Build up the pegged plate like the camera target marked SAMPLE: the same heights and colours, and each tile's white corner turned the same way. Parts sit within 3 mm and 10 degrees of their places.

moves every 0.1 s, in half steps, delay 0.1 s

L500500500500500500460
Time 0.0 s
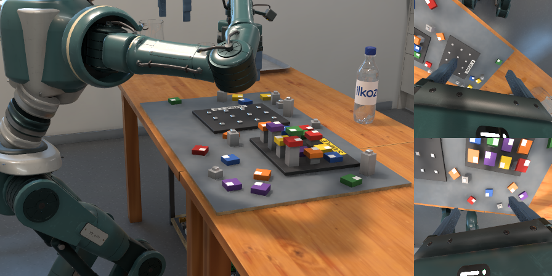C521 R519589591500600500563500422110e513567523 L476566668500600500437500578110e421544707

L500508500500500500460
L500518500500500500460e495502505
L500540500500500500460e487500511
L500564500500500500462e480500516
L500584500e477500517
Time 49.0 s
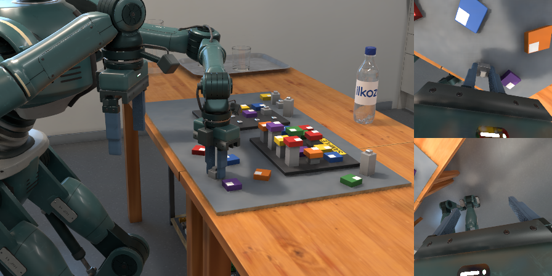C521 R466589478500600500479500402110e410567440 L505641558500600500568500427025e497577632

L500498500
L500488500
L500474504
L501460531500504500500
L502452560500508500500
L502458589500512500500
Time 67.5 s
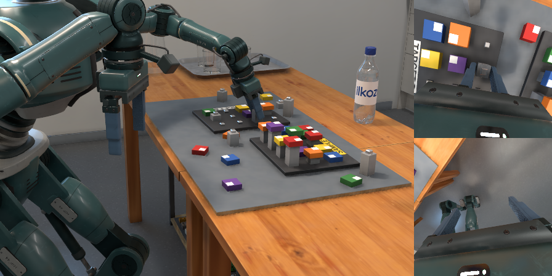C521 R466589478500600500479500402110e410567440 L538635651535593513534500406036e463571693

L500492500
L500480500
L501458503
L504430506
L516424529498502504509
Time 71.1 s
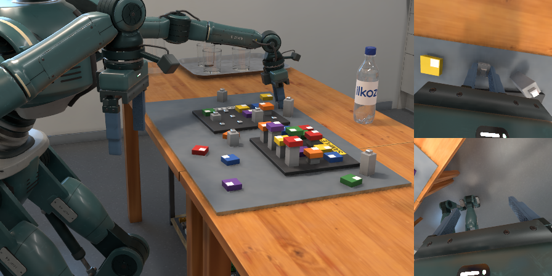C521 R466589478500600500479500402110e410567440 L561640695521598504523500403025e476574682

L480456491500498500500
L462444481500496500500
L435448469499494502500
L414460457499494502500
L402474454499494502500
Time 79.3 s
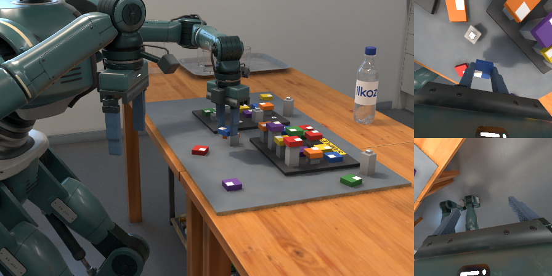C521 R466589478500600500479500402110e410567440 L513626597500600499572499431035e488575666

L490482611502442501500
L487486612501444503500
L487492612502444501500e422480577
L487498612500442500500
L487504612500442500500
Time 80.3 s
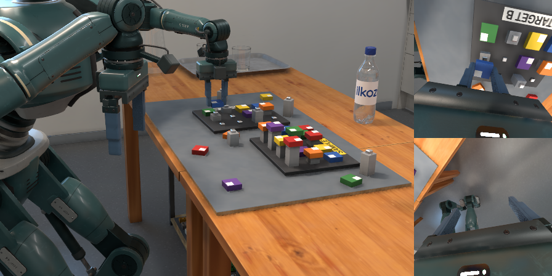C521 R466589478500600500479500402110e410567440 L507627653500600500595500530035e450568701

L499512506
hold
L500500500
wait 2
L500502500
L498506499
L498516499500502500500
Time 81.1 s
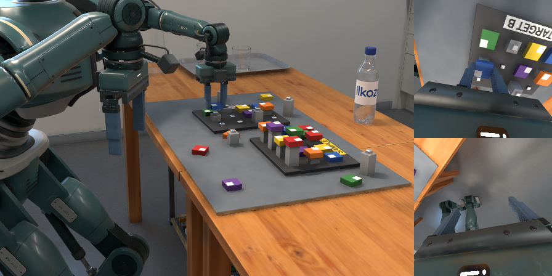C521 R466589478500600500479500402110e410567440 L506630655500600500594500534035e447568701

L500522500
L500520500
L500512500
hold
L500502500
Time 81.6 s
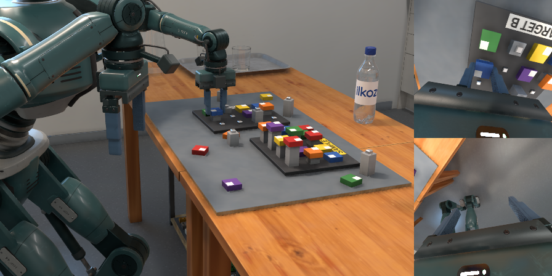C521 R466589478500600500479500402110e410567440 L506634655500600500594500533035e448568701

hold
hold
L500502500500500500514
L500502500500500500508
hold
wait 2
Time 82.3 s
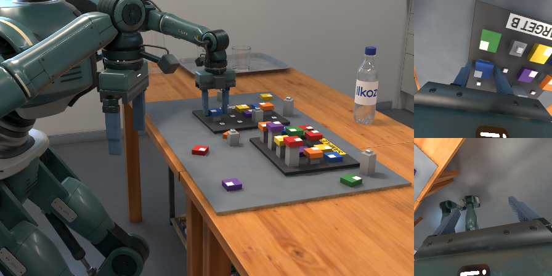C521 R466589478500600500479500402110e410567440 L506634655500600500594500533049e448568701

hold
hold
hold
L500492500
L500482500
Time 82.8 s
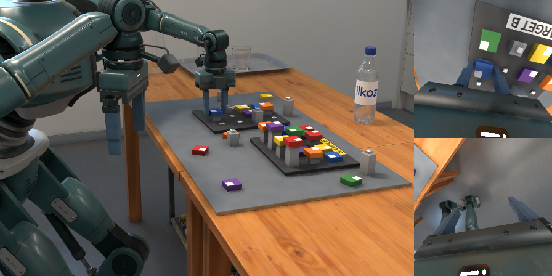C521 R466589478500600500479500402110e410567440 L506634655500600500594500533043e448568701

L502466495502506501500
L504448486504516502500
L509444469508534501500
L513456451514552502500
L516472439517562501500e571502464
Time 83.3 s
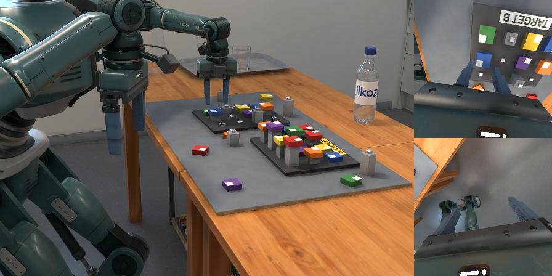C521 R466589478500600500479500402110e410567440 L507624651500600503598500520043e451568700

L518482436515566500500
L519488434514566498500
L519496432515566496500
L518500431514566493500
L518502431513564490500
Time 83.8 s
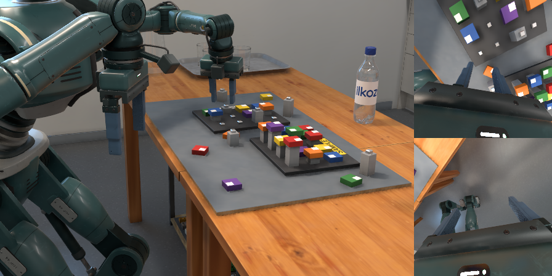C521 R466589478500600500479500402110e410567440 L512619634507598517592500460043e469569689

L519508434512564488500
L519514434512566488500
L515520441509562489500
L512526453505554489500e513502486
Re497496501 L508528467502542490500e504502495
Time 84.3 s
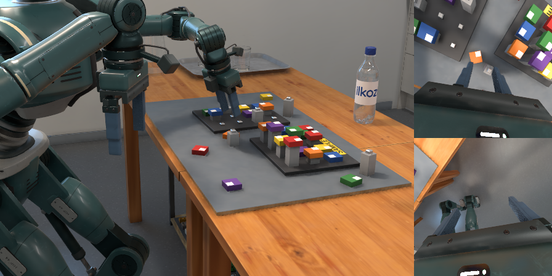C521 R466589478500600500479500402110e410567440 L517622616528594517552501414043e480572678

L504524480502526495500e502510496
L501518492501512498500
hold
hold
hold
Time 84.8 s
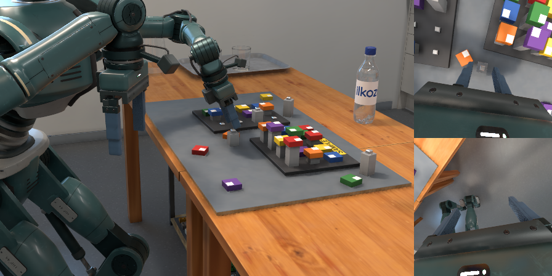C521 R466589478500600500479500402110e410566440 L518627611535593512531500405043e480573677

L502526501
L502550501501498498500
L500548500
L501530498498498499500
L500516500
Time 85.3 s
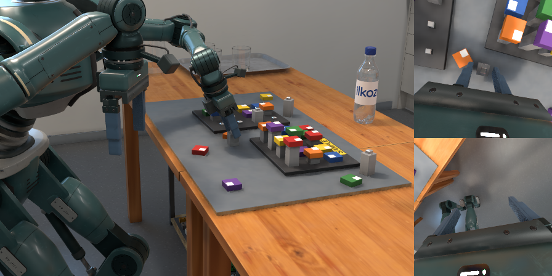C521 R466589478500600500479500402110e410566440 L518635611536592513532500405043e480576677

L500510500500500500474
L500506500
hold
hold
hold
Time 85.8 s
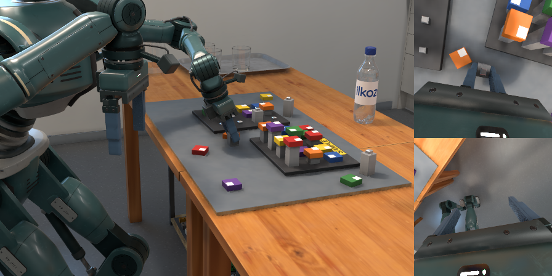C521 R466589478500600500479500402110e410566440 L519638611536593512532500405026e480578676

hold
L500498500500500500492
L500486500
L498470504
L494452524
L490440548
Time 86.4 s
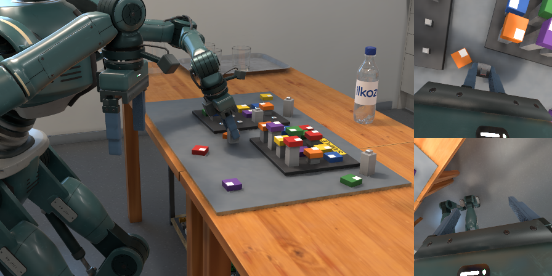C521 R466589478500600500479500402110e410566440 L518634611536593512533500405025e480576677

L483452582
L478476608500498500500
L477500610
L481516592
L487524558
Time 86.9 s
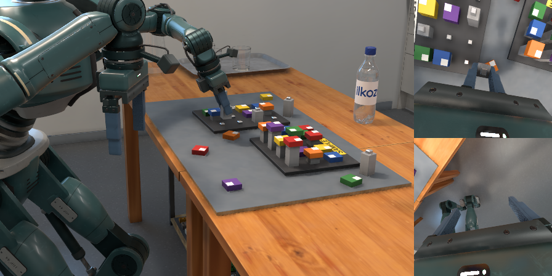C521 R466589478500600500479500402110e410566440 L514625634536593512533499406025e461570695

L492524527
L498514510
hold
hold
L500500500
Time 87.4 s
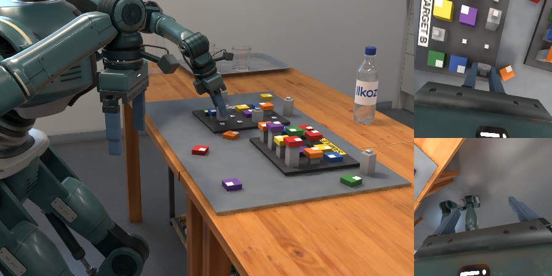C521 R466589478500600500479500402110e410566440 L512630642536593512533500406025e453569699

hold
L500504500500498500500
L501508498
L501516498
L499522497
L498520499
L500514500
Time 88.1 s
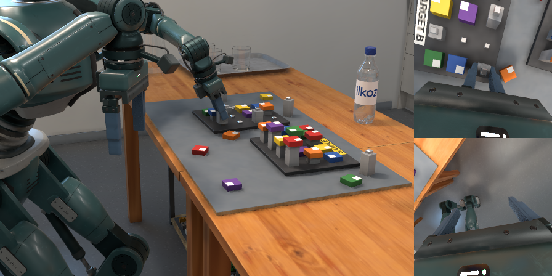C521 R466589478500600500479500402110e410566440 L512633642536593513534500406025e454570698

hold
hold
L500502500499500502515
L500502500499500502508
L500502500500500500500
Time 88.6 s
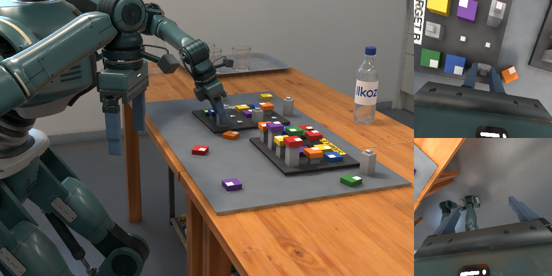C521 R466589478500600500479500402110e410566440 L512635642535593512534500406030e454571698

hold
L500498500
L500486500
L500468500
L501442498
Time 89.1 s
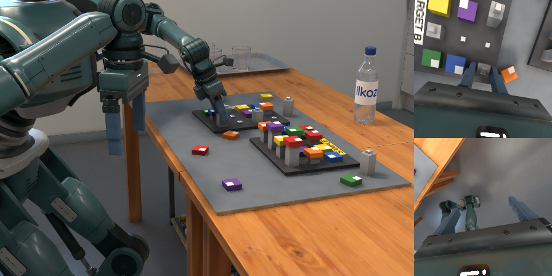C521 R466589478500600500479500402110e410566440 L512633642535593512534500406033e454570698

L501424494498494504519
L508440473493470516500e551488474
L517474448485446528500e586494451
L520504435479436532500
L518528436478438530500
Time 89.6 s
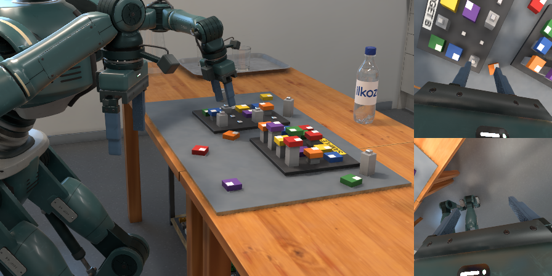C521 R466589478500600500479500402110e410567440 L514620634519598512558499419052e463568694

L514550449479448523500
L510564463482458516500
L506556483488476508500
L502538496
L500518500
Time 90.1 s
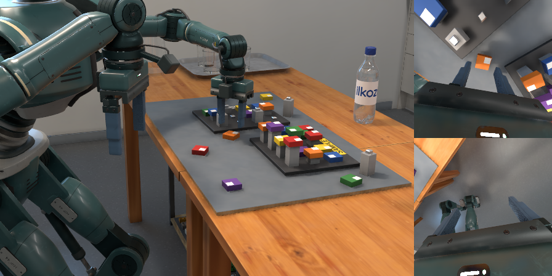C521 R466589478500600500479500402110e410566440 L517633624500600500584500446052e473573685

hold
hold
hold
L502510501
L504522502
L502528501
